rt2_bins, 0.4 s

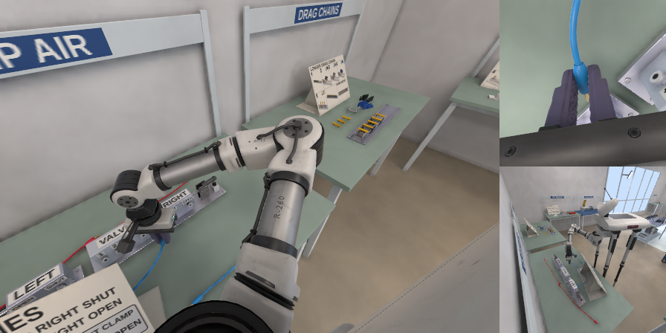R 599 77 88, 0 0 -100, 38 93 0, 12. Base. Head -25 43. Camera 245 -35 633, 66 -31 -68, -43 -90 0

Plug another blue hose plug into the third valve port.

0 128 168 130 127 128 210 254 128 128 128 128 128
